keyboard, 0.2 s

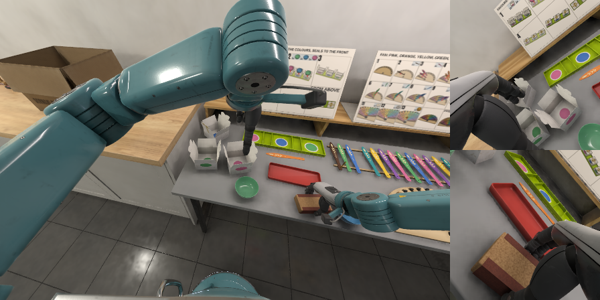R 326 540 239, 0 100 1, 0 -1 100, 57, tips 15 9 124, 21 81 125, 4 81 125. L 49 241 286, 0 100 0, -3 0 -100, 96, tips 15 12 123, 21 -106 124, 4 -106 125. Base. Head 2 47. Camera 1360, 0 73 68, 100 0 0

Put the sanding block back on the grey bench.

R> r1 thumb -1 -11 0 index 0 7 0 middle 0 5 0
